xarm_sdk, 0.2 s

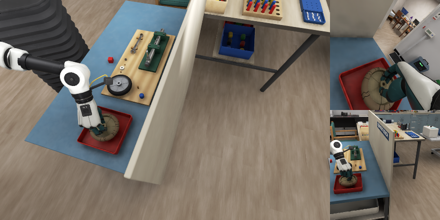R 271 -748 59, 0 0 -100, -9 -100 0, 15, tips 14 31 124, 23 61 126, 5 61 125, -10 43 56, -22 41 51. Base. Camera 465 -1047 647, 12 44 -89, 96 -29 -2
arm.set_servo_cartesian([271.4, -748.3, 59.4, -179.9, 0.0, -5.4])
arm.set_gripper_position(136)
arm.move_thumb(14.3, 30.7, 123.7)
arm.move_index(23.3, 60.8, 125.5)
arm.move_middle(5.3, 61.2, 124.9)
arm.move_ring(-9.9, 43.2, 55.6)
arm.move_little(-21.8, 41.4, 50.7)
base.move(0.0, 0.0, 0.0)

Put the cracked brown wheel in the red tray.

arm.set_servo_cartesian([272.0, -748.0, 44.8, -180.0, -0.1, -5.4])
arm.set_gripper_position(3)
arm.move_thumb(15.3, 49.6, 117.1)
arm.move_index(22.4, 50.2, 122.0)
arm.move_middle(5.3, 52.7, 121.2)
arm.move_ring(-10.0, 43.5, 55.3)
arm.move_little(-21.1, 40.6, 51.4)
base.move(0.1, 0.0, 0.0)
